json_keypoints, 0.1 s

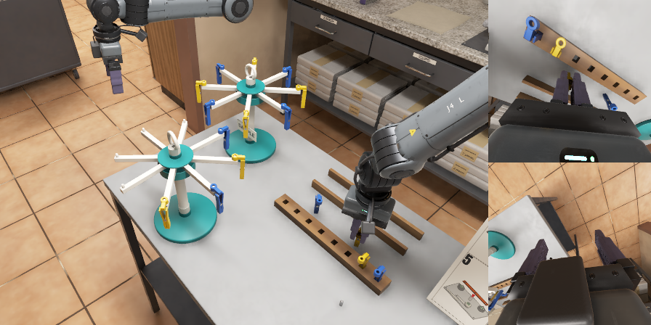R 608 -210 1024, 9 0 -100, 0 -100 0, 94. L 194 432 874, 0 0 -100, 62 -79 0, 12. Base. Camera 643 820 1594, -28 -68 -68, -92 39 0
{"right": {"points": [596.5, -210.1, 1143.3, 607.8, -153.5, 1023.7, 607.8, -267.5, 1024.0]}, "left": {"points": [194.6, 431.5, 994.0, 203.8, 419.1, 873.9, 184.2, 444.0, 874.0]}, "base": [0.0, 0.0, 0.000]}

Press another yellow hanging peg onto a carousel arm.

{"right": {"points": [596.2, -209.9, 1143.2, 607.5, -153.3, 1023.6, 607.6, -267.3, 1023.9]}, "left": {"points": [194.6, 431.4, 1014.0, 200.2, 423.6, 893.9, 187.8, 439.4, 894.0]}}
